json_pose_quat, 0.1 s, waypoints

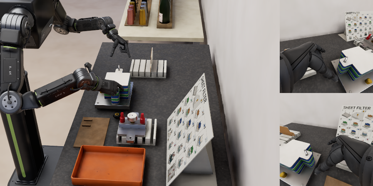R 442 -167 964, 0 64 -77, 100 0 0, 60, tips 13 -10 103, 13 89 104, 5 36 62, -9 34 55, -18 33 50. L 441 158 964, -1 -64 -77, -100 1 0, 59, tips 12 10 103, 13 -87 105, 5 -36 63, -8 -34 56, -18 -32 50. Base. Camera 698 -1558 1882, -8 83 -56, 100 8 -1
{"right": {"position": [0.442, -0.167, 0.964], "rotation": [0.241, -0.664, -0.665, -0.242], "gripper": 0.060, "thumb": [0.013, -0.010, 0.103], "index": [0.013, 0.089, 0.104], "middle": [0.005, 0.036, 0.062], "ring": [-0.009, 0.034, 0.055], "little": [-0.018, 0.033, 0.050]}, "left": {"position": [0.441, 0.158, 0.964], "rotation": [0.243, 0.662, -0.667, 0.241], "gripper": 0.059, "thumb": [0.012, 0.010, 0.103], "index": [0.013, -0.087, 0.105], "middle": [0.005, -0.036, 0.063], "ring": [-0.008, -0.034, 0.056], "little": [-0.018, -0.032, 0.050]}, "base": [0.000, 0.000, 0.000]}

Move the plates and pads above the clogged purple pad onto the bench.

{"right": {"position": [0.442, -0.158, 0.955], "rotation": [0.240, -0.663, -0.667, -0.240], "gripper": 0.056, "thumb": [0.013, -0.007, 0.104], "index": [0.013, 0.081, 0.105]}, "left": {"position": [0.441, 0.148, 0.956], "gripper": 0.056, "thumb": [0.012, 0.007, 0.104], "index": [0.013, -0.082, 0.105], "middle": [0.005, -0.037, 0.063], "ring": [-0.008, -0.034, 0.055]}}
